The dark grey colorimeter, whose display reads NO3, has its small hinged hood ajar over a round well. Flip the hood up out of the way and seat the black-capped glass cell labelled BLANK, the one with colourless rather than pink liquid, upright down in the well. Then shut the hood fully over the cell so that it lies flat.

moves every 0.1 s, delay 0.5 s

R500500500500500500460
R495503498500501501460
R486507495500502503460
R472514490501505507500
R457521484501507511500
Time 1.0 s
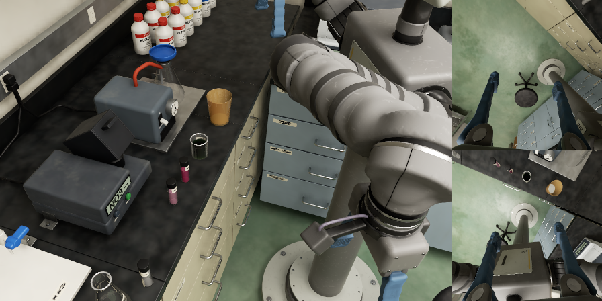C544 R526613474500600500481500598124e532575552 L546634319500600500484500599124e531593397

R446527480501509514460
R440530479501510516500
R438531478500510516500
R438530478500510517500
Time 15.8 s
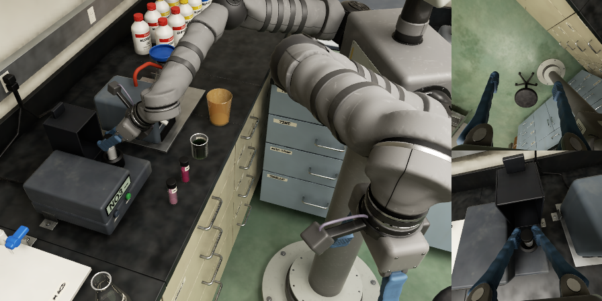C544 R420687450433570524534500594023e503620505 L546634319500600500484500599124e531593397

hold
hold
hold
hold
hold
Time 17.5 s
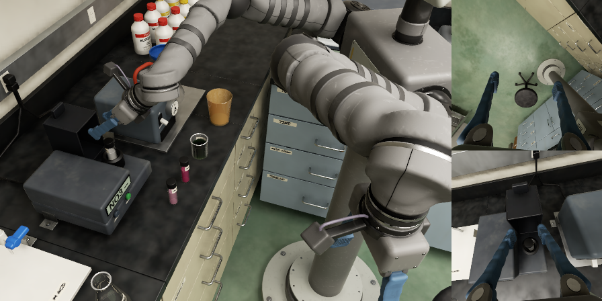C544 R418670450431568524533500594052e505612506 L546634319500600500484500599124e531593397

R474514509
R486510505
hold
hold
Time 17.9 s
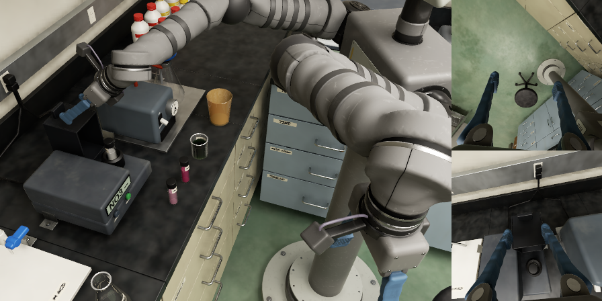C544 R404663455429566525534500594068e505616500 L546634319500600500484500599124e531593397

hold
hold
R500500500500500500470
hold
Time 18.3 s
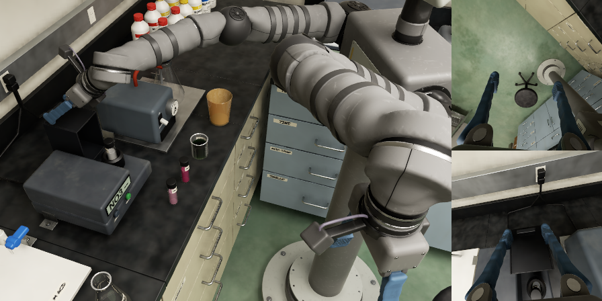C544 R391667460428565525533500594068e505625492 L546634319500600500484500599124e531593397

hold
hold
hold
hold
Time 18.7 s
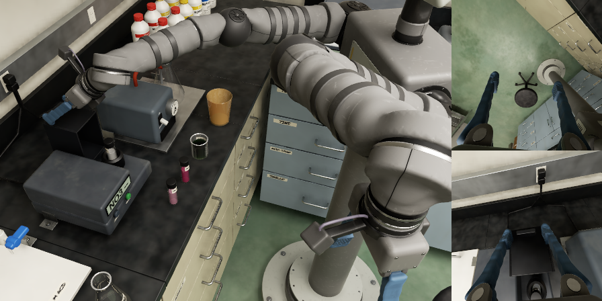C544 R390667460428565525533500594068e505626492 L546634319500600500484500599124e531593397

R501500500500500500494
R505497498
R513495496
R527490491500500499500
R540488486499500497500
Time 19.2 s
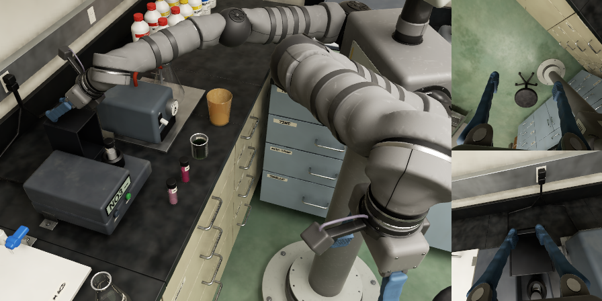C544 R390667460428565525533500594041e505626492 L546634319500600500484500599124e531593397

R551490483499500496500
R556495481498500495500
R558502480e503476517
R558509481499500495500e503483512
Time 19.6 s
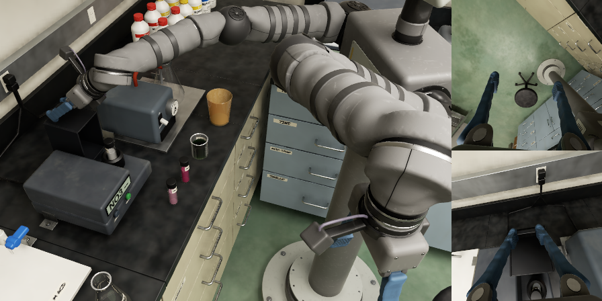C544 R391667460427564525533500594041e505624494 L546634319500600500484500599124e531593397

R556516481499500495500
R554523482498500495500
R551530483498500495500
R548535484498500495500
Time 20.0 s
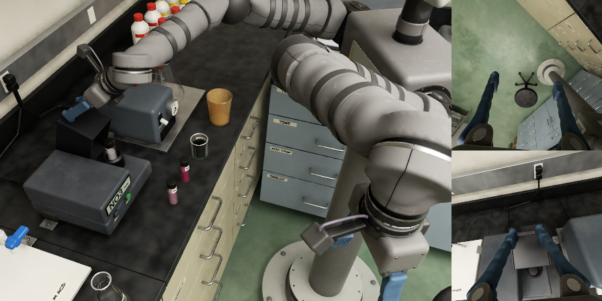C544 R406663455429565525533500594042e505613503 L546634319500600500484500599124e531592397

R542539486499500495500
R536540488499500495500
R527536491
R519529494
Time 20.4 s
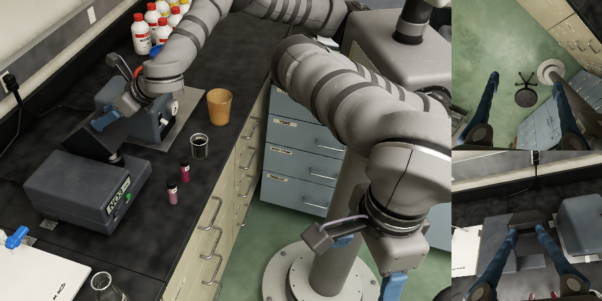C544 R424667448431568524533500594042e506608506 L546634319500600500484500599124e531592397

R512522496499500497500
R508516498
R505511499
hold
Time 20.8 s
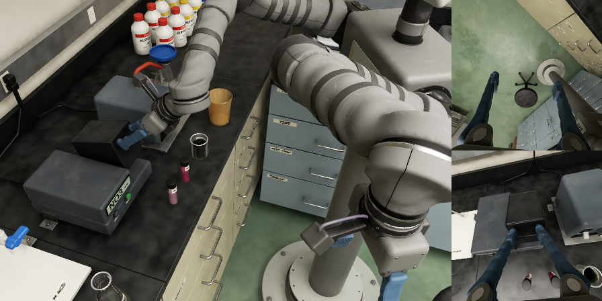C544 R438677443433570523533500594042e506609505 L546634319500600500484500599124e531593397

hold
hold
R502505500500500499517
hold
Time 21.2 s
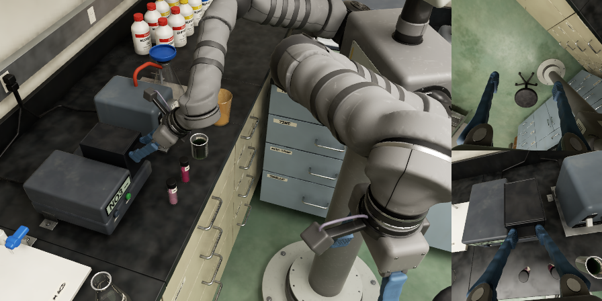C544 R444686441435572523533500594042e505613503 L546634319500600500484500599124e531593397

hold
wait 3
R502497499
R507492497
R514482495500500500540e504489499
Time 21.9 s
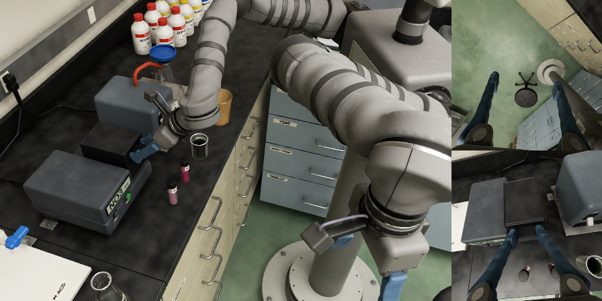C544 R444687441435573523533500594044e505613503 L546634319500600500484500599124e531593397

R523471492500500500540e507481498
R527460490500500500540
R528454490500500500526
R524456491
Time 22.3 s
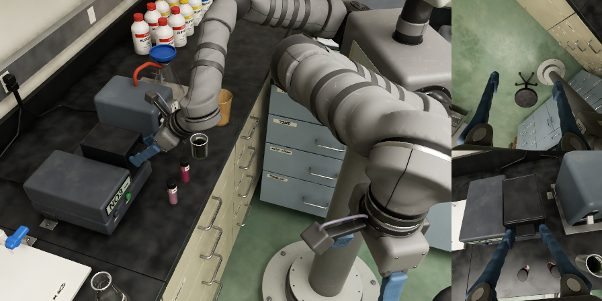C544 R445688441435573523533500594058e505613503 L546634319500600500484500599124e531593397

R519465494
R511477496
R506488498
hold
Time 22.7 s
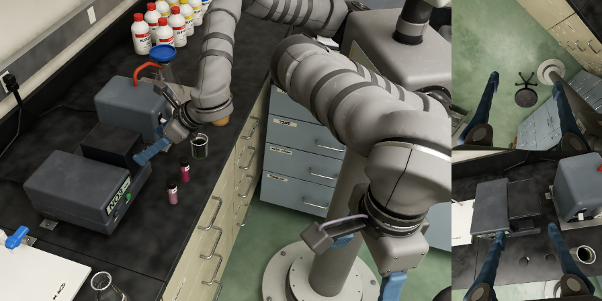C544 R452678438435573522533500594099e507608503 L546634319500600500484500599124e531593397

hold
hold
hold
hold
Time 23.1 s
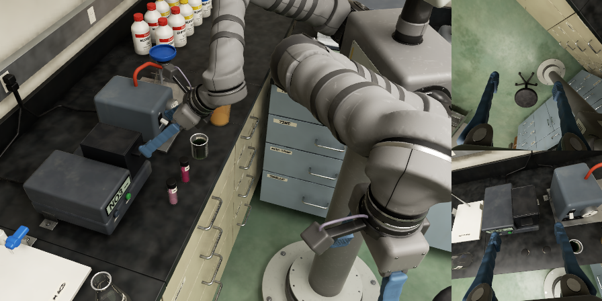C544 R458667436435573522533500594124e511599502 L546634319500600500484500599124e531593397

hold
hold
hold
hold
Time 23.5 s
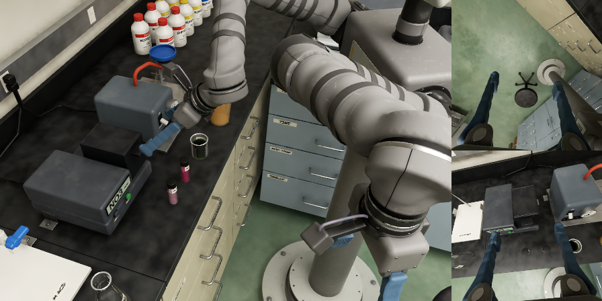C544 R458666436435573523533500594124e511598502 L546634319500600500484500599124e531593397

hold
hold
hold
hold
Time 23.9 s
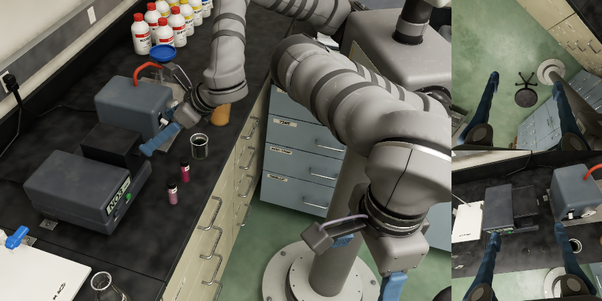C544 R458666436435573523533500594124e511598501 L546634319500600500484500599124e531593397

done
